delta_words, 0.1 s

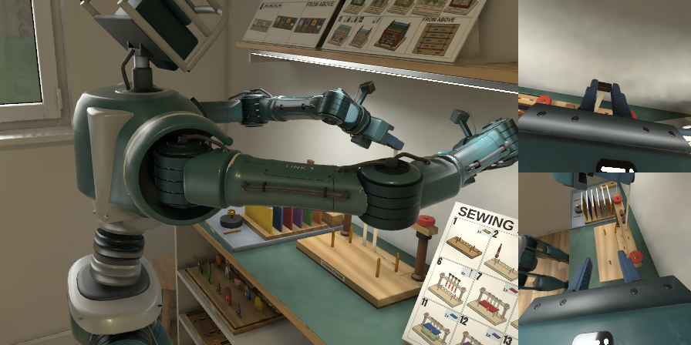R 346 315 971, -37 60 71, 88 -1 47, 47. L 330 278 1149, 78 47 42, 47 1 -88, 25. Base. Camera 615, 1 30 95, 100 -2 0

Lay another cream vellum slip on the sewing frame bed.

R right 0 L down 14 close 25 B500500500
